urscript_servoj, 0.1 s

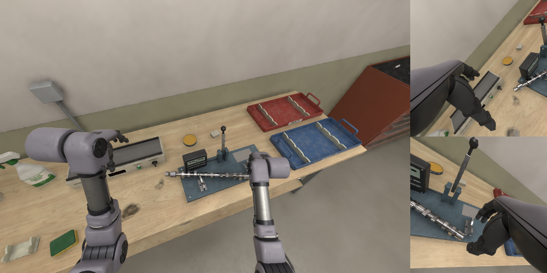R joints 24 -5 87 -5 -74 0, 609 -234 166, 0 0 -100, 100 0 0, 58, tips 15 10 125, 24 83 126, 5 84 125, -14 84 122, -35 80 111. L joints 36 8 116 9 -115 4, 545 302 391, 0 0 -100, -100 0 0, 96, tips 15 12 123, 26 -105 124, 5 -106 125, -16 -106 122, -40 -102 103. Torso joints 680. Base. Head 0 51. Camera 236 0 867, 63 0 -78, 0 -100 0
servoj([0.4122, -0.0945, 1.5199, -0.0956, -1.2864, 0.0050]) # right
rq_move(101) # right
set_thumb([0.015, 0.010, 0.125]) # right
set_index([0.024, 0.083, 0.126]) # right
set_middle([0.005, 0.084, 0.125]) # right
set_ring([-0.014, 0.084, 0.122]) # right
set_little([-0.035, 0.080, 0.111]) # right
servoj([0.6349, 0.1351, 2.0258, 0.1499, -2.0101, 0.0666]) # left
rq_move(0) # left
set_thumb([0.015, 0.012, 0.123]) # left
set_index([0.026, -0.105, 0.124]) # left
set_middle([0.005, -0.106, 0.125]) # left
set_ring([-0.016, -0.106, 0.122]) # left
set_little([-0.040, -0.102, 0.103]) # left
set_torso([0.680])
set_base([0.000, 0.000, 0.0000])
set_head([-0.0014, 0.8909])

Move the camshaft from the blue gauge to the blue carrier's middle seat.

servoj([0.4344, -0.1214, 1.4234, -0.1266, -1.2132, 0.0189]) # right
rq_move(102) # right
set_thumb([0.015, 0.011, 0.125]) # right
set_index([0.024, 0.084, 0.126]) # right
set_ring([-0.014, 0.083, 0.122]) # right
set_little([-0.036, 0.083, 0.110]) # right
servoj([0.6052, 0.0882, 1.9914, 0.0954, -1.9488, 0.0400]) # left
rq_move(11) # left
set_thumb([0.015, 0.006, 0.124]) # left
set_index([0.025, -0.098, 0.125]) # left
set_middle([0.005, -0.099, 0.125]) # left
set_ring([-0.015, -0.099, 0.122]) # left
set_little([-0.039, -0.097, 0.106]) # left
set_base([0.000, 0.000, 0.0002])
set_head([-0.0034, 0.8937])
